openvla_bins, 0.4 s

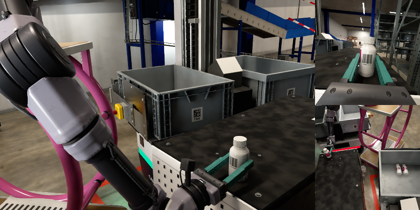R 204 137 653, 79 -41 46, 58 23 -78, 44. Camera 1073, -5 -95 -31

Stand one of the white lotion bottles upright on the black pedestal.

128 128 128 128 128 128 210
